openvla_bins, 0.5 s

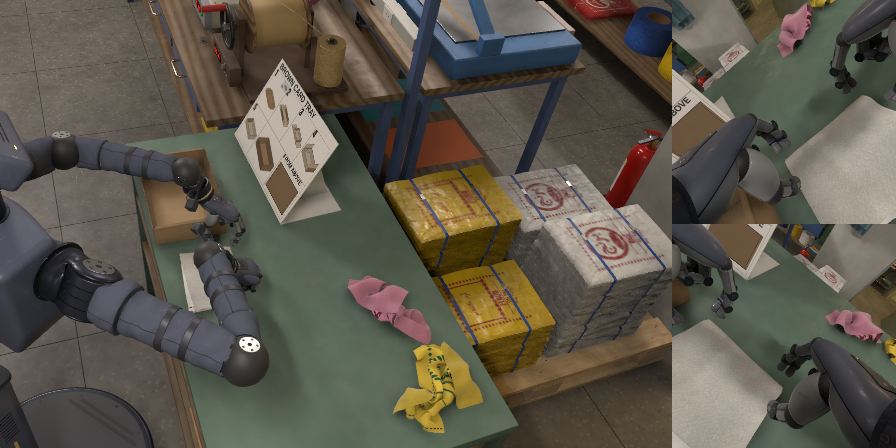R -250 155 1730, -25 61 75, 83 -27 50, 42, tips 15 18 124, 24 75 125, 6 75 125, -10 40 66, -22 39 59. L -303 40 1832, -18 79 59, -98 -6 -21, 42, tips 15 -18 124, 24 -75 125, 6 -75 126, -10 -40 65, -21 -39 60. Base. Camera 2270, 11 -69 -72

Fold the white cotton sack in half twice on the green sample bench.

128 146 150 129 129 130 112 128 128 128 128 128 128 128 128 128 128 128 128 128 128 128 133 149 147 125 134 133 111 128 128 128 128 128 128 128 128 128 128 128 128 128 128 128 128 128 128
